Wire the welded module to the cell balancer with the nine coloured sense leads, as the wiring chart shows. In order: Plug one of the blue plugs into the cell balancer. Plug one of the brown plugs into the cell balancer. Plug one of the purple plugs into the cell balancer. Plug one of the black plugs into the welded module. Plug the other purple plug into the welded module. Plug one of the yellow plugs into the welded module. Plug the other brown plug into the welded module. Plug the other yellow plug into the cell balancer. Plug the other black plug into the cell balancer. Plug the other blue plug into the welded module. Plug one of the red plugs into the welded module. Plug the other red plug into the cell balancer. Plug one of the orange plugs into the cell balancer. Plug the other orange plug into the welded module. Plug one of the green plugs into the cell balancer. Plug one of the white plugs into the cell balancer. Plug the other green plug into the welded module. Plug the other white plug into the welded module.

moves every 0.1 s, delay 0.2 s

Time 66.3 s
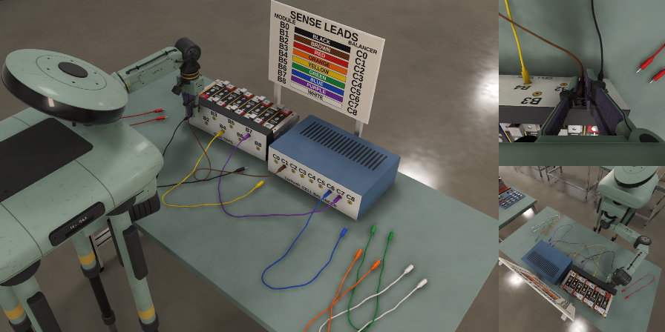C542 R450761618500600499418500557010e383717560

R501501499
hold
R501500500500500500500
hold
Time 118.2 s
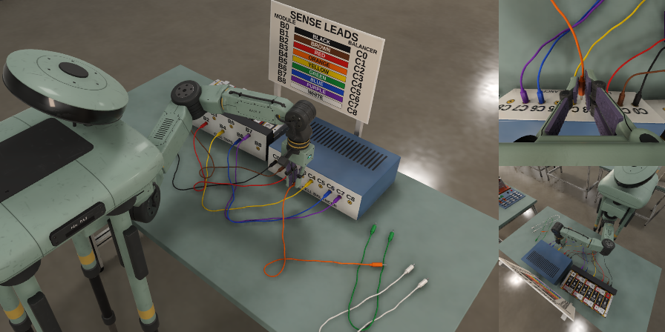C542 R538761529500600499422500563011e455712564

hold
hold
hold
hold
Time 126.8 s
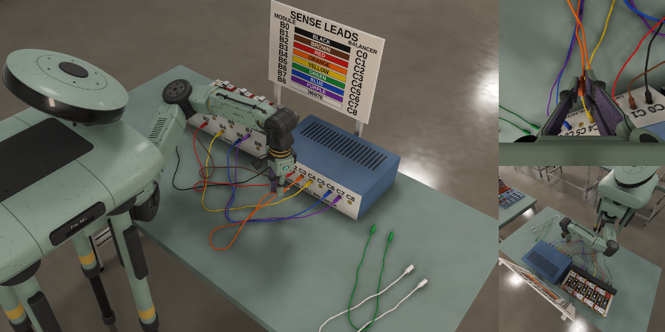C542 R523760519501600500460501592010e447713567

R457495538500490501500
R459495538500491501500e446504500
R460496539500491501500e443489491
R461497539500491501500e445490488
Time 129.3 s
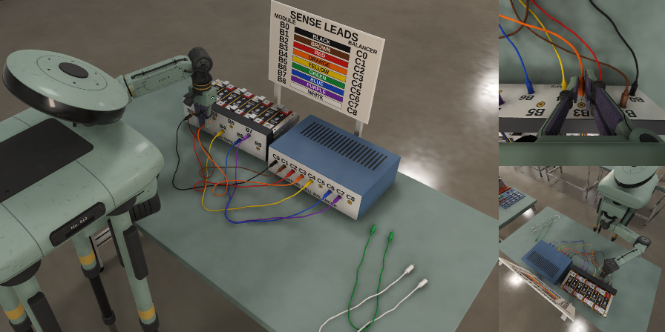C542 R463760602500600500419501559010e385719561

R508500510
R509500511
R507500508
R505500506
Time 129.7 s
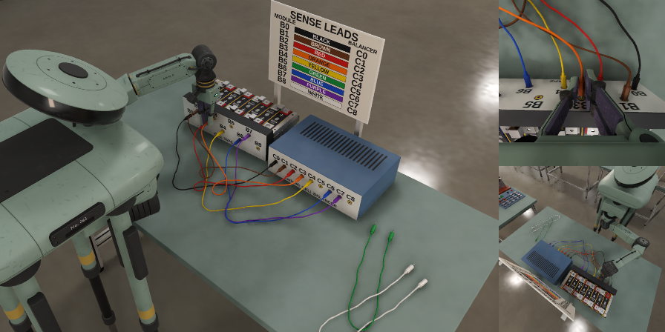C542 R465760605500600499419500559010e389719563

R503500503
R502500501
R501500500
R501500500501500499500
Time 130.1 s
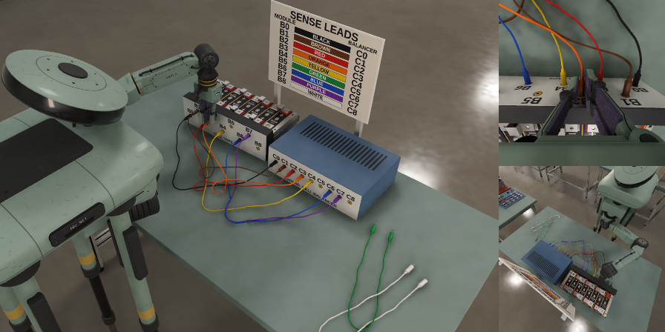C542 R466760606499600499419500559010e390719564

hold
hold
R501500501500500500514
R501500501500500500511
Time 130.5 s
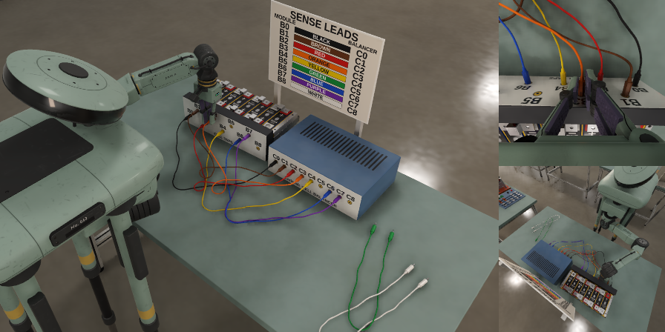C542 R466760606500600500419500558010e389719563

hold
hold
R502493496e499494498
R506481489e502486497
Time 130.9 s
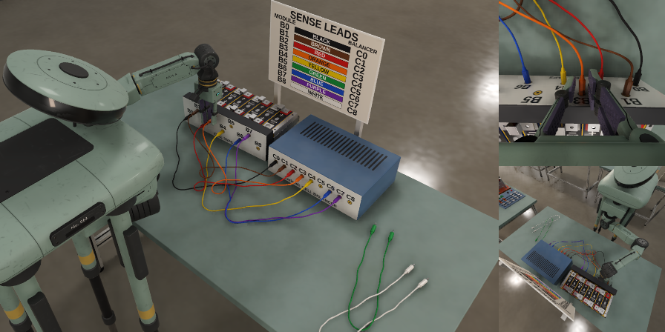C542 R466760606500600500419500558022e389719564

R513477477
R521482464
R526492456500499500500e507491500
R527499454500498500500e509492501
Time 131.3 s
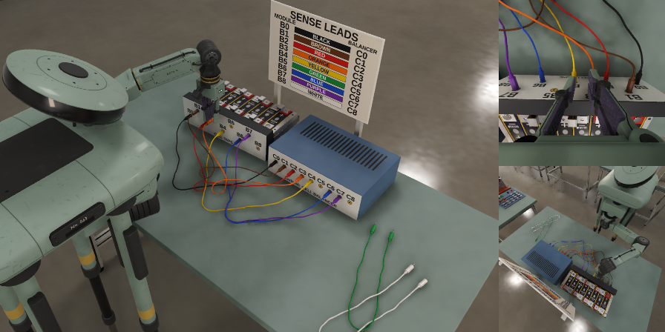C542 R472753597500600500419500558022e391714563

R528502453e513494503
R530503452499498499500e517494504
R530503454499498499500e520493504
R531503454500498500500e525491504
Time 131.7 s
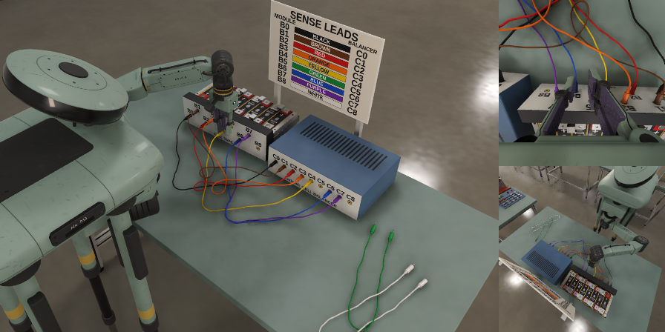C542 R484753577500600500417500556022e397710564

R532503456500498500500e529490504
R534504456499498500500e534489503
R535504457499498499500
R537504458
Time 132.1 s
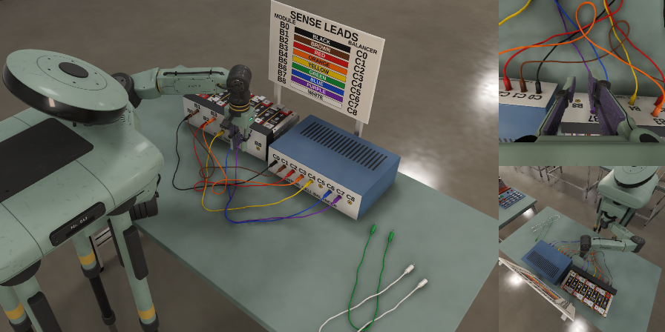C542 R498754558500600501415499553022e409706566

R538503460500498500500e548508506
R540503461e551508503
R540504463499498499500e549501497
R540504463499498499500e548497492
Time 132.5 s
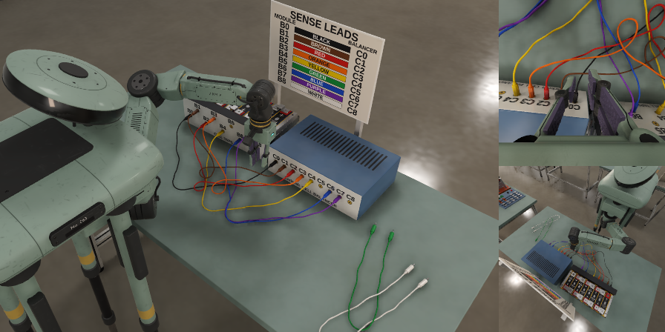C542 R515756541499600501414499551021e430706567

R541503464500498499500e548495488
R542503464e551504487
R541503465500498499500e551513487
R541504465
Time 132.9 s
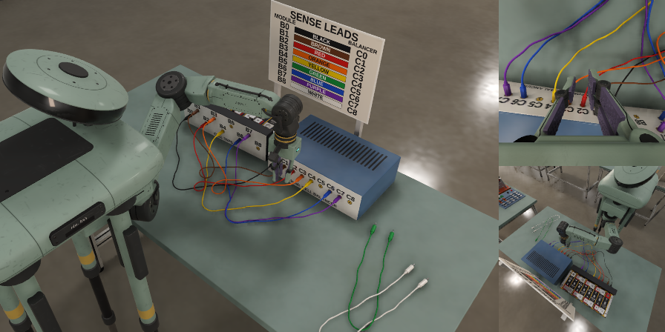C542 R533757525500600501413500549022e452705563

R540504465500498499500
R540504464500498499500
R542504464500498499500e543499469
R544503464500498499500
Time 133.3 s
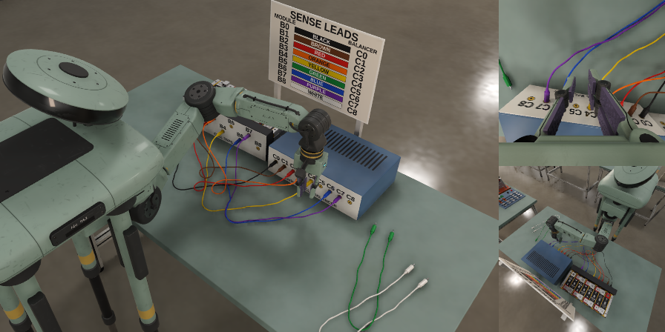C542 R548759512500600500411500546021e468709557

R544503466500498499500
R545504468500498499500
R547504472e536506457
R550504478501499499500e534507452
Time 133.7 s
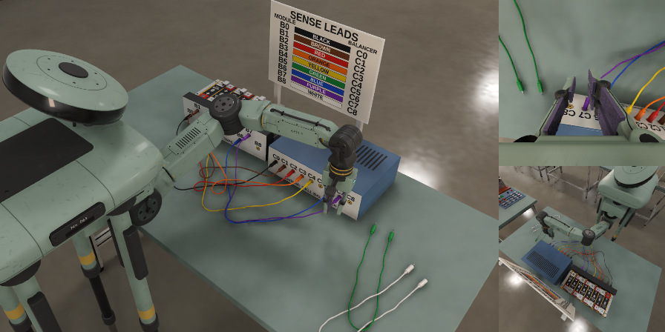C542 R570760496499600500410499543022e491711538

R549505491501498499500e530510453
R547508508e524513457
R537512517
R521516515500500498500
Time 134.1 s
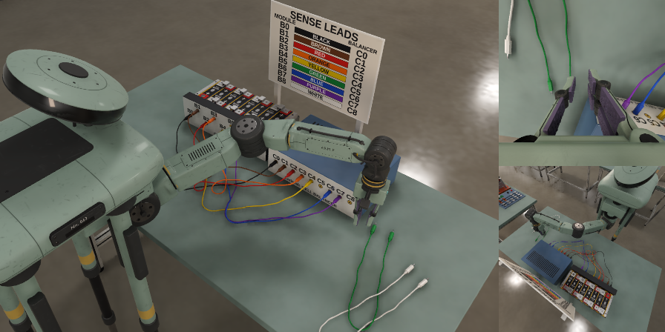C542 R590763491499600500409499541022e506715517

R509514508
R503507505
hold
hold
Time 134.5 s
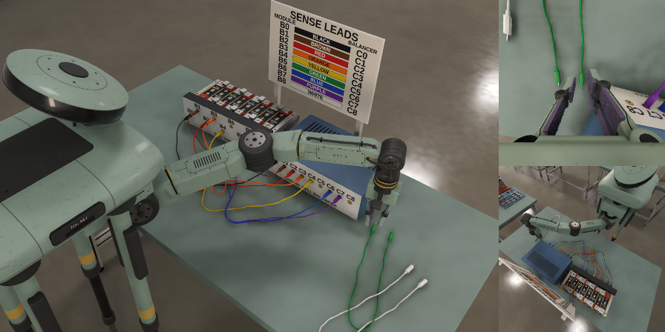C542 R596768495500600500409500541021e508719513

hold
R500515501500501500500
R500529501
R501532502500501501500
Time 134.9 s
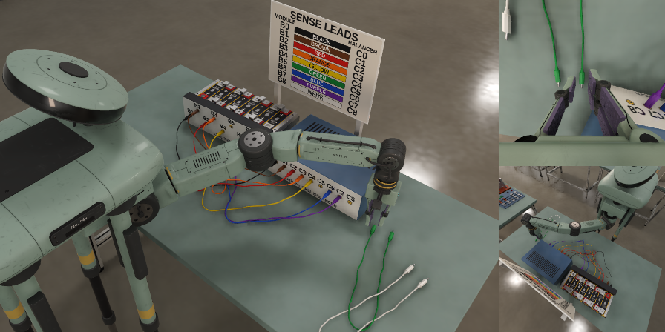C542 R596770495501600500409500542022e508720515

R501524501500501500500
R500513500
hold
hold
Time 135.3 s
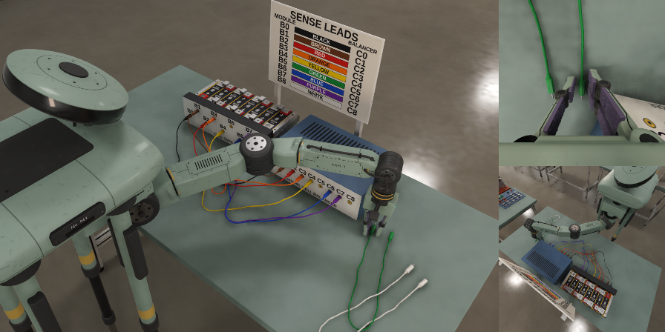C542 R596780496500600500410500543021e509725516

R500503500500500500479
hold
hold
hold
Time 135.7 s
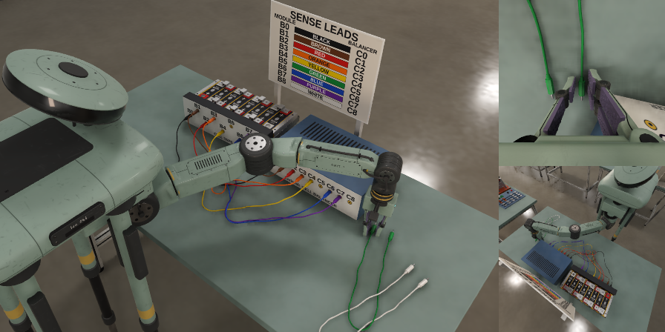C542 R596780496500600500410500543016e508726517

hold
hold
hold
hold
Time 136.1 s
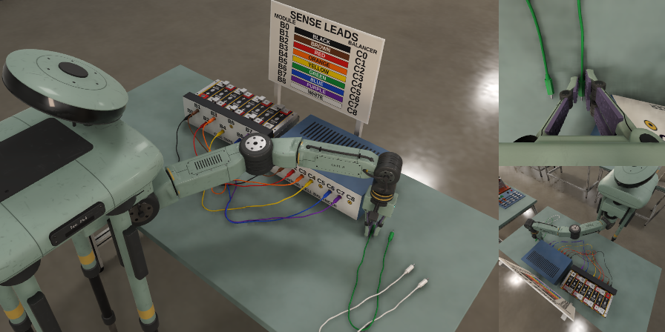C542 R596780496500600500410500543010e508726517

hold
hold
R497486498e498489501
R491471495500501500500e494480505
R477465487500503500500e489477516
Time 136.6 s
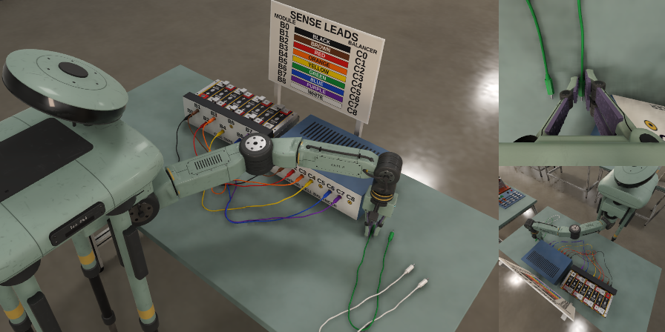C542 R596780496500600500410500543010e508724517

R464470480499504501500e482479526
R455478486500505501500e476481534
R449482496500505501500e473484538
R448484509499505501500e468485540
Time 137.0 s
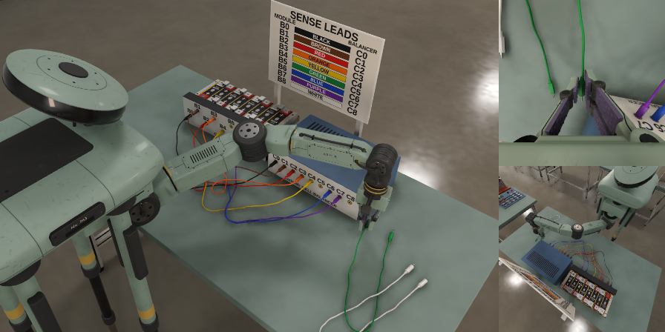C542 R585767489501600500412501547010e500715528

R450485519499506502500e465488539
R455485530499506502500e463491537
R462485538499506502500e463493533
R473486545500505502500e467496527
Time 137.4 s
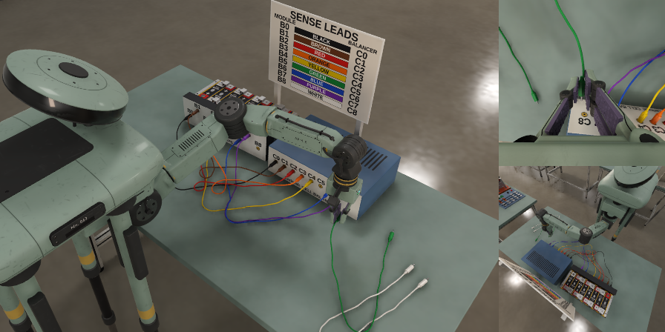C542 R563760494501600500416501555010e485709545

R483490549500505501500e471500523
R491507546500505501500e477508520
R495524537500504501500
R498529521
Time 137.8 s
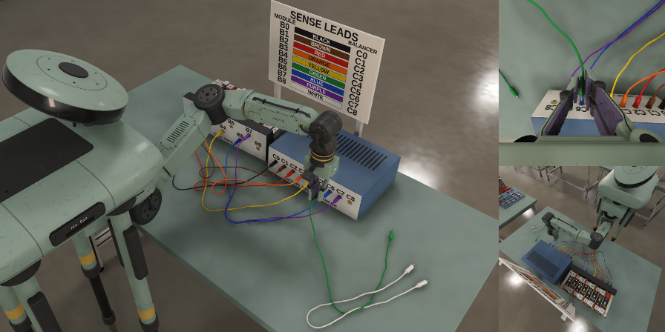C542 R552755513501600500421501561010e471709555

R499524509
R500514502
hold
hold
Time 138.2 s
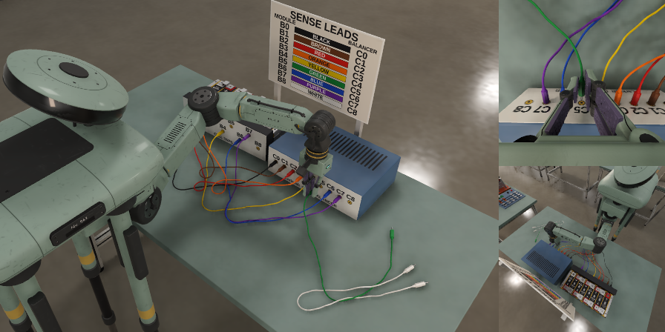C542 R551765521500600500422500563010e469714558

hold
hold
R503499502
R506499506
R507500508
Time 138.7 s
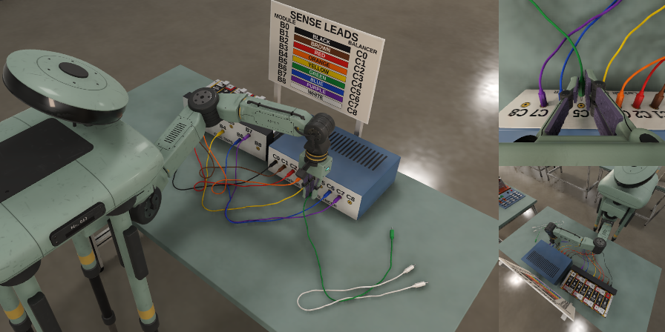C542 R551767521500600500422500563010e470715558

R508500509
R508500509e502498498
R508500509
R506500507
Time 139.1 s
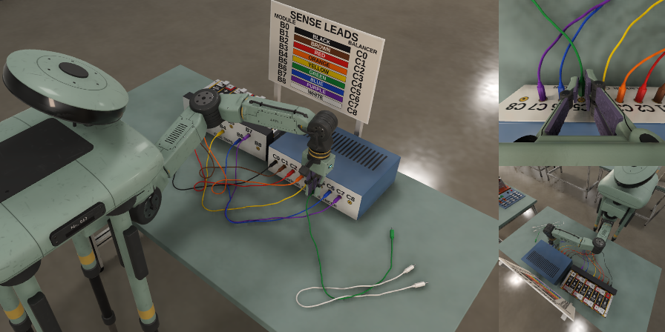C542 R554767524499600499422500563010e471716558

hold
R501500501
R500500499
hold
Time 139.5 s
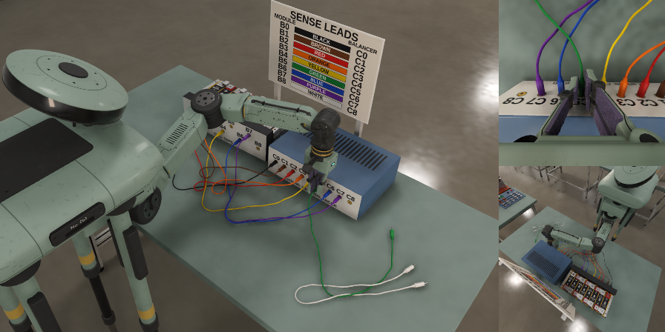C542 R555767526499600499422500563010e471715557

hold
hold
R500500500500500500514
R500500500500500500512
hold
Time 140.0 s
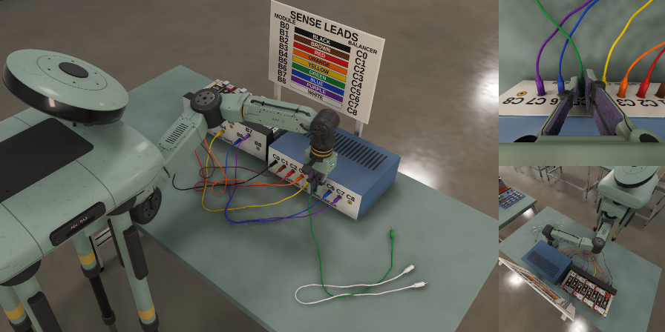C542 R555767526500600500422500563010e471715558

hold
R499498500
R498487498
R496474496
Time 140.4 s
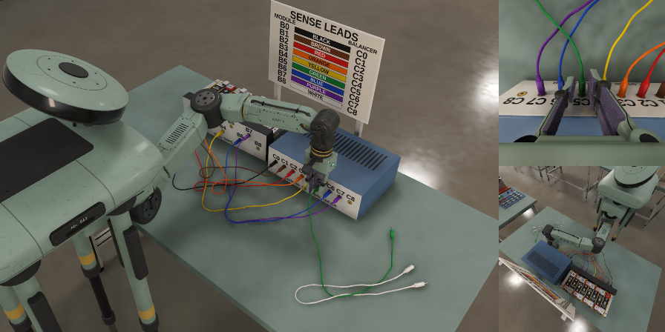C542 R555767526500600500422500563022e471715558

R491468488500500499500
R485471482e494482497
R484481481e493485498
R488492486
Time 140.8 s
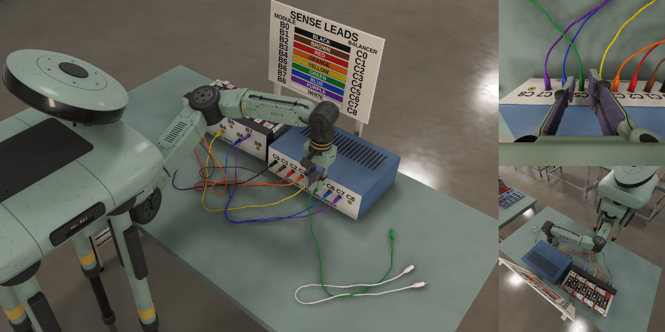C542 R552756522501600500422501563022e469709556

R493498492
hold
hold
hold
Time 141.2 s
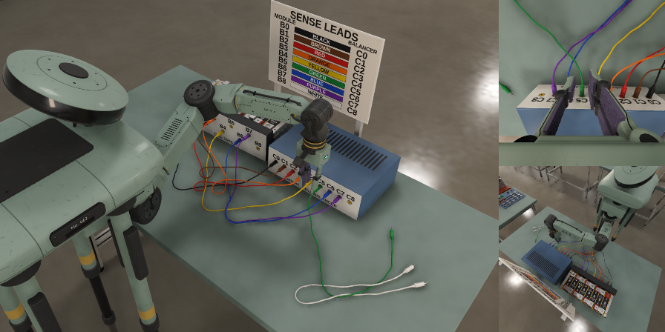C542 R548752517501600500422500563022e468707556

B499498500
B499492500
B500484500
R501501499 B500476500
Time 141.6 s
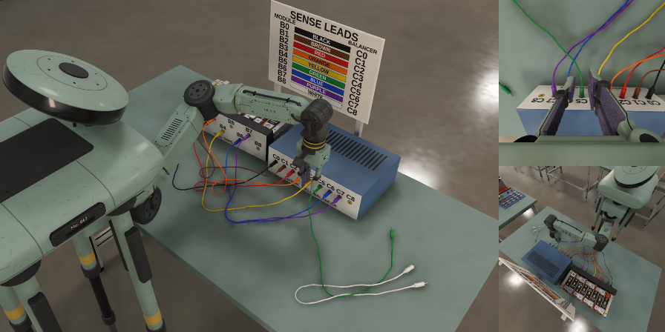C542 R548752516500600500422501563022e469707555

B500470500
B500465500
B500463500
B500463500
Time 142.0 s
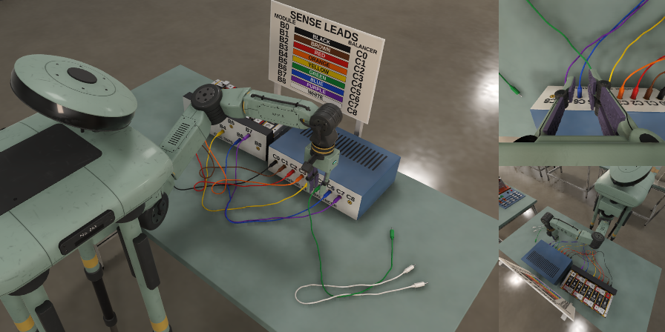C542 R555752511500600500422501563022e475707550

B500464500
B500468500
B500473500
B500480500
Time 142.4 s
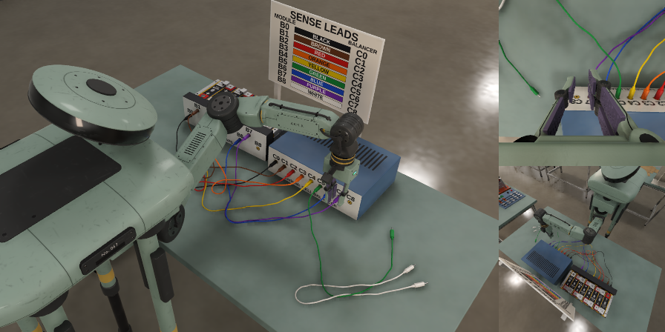C542 R569752499500600500422500563022e490707538

B500488500
hold
hold
hold
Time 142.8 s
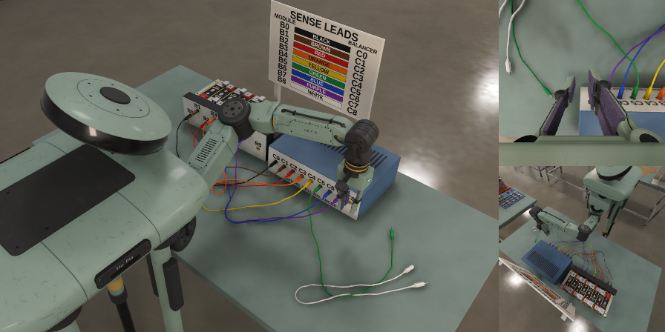C542 R575753494500600500422500563022e495707534

hold
hold
R510494492500501500500
R520490483500502500500
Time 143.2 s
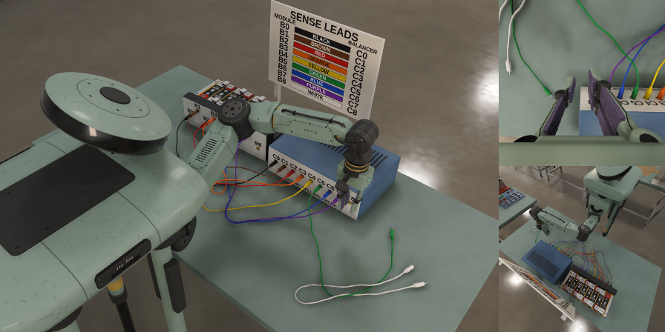C542 R574752494500600500422500563022e494707534

R531496473500505500500
R537507467500509500500e538504471
R539514464500511500500e539506467
R539516464501511499500
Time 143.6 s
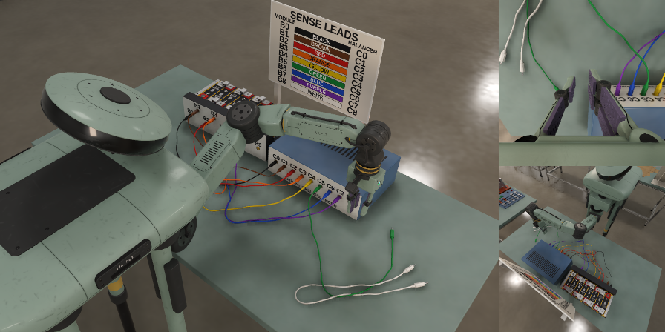C542 R584751486500600499426500567022e508708525

R539517465501510499500
R539518466500510499500
R537521467500510499500e530513460
R533522471500509499500e524512463
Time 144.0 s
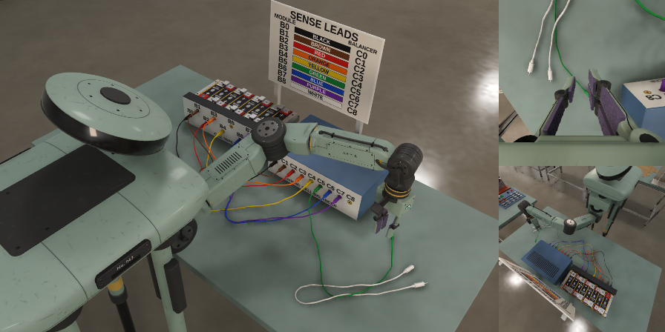C542 R601757471499600500437499578022e524713508

R523521479500506499500
R513519489
R506512496
R502504499
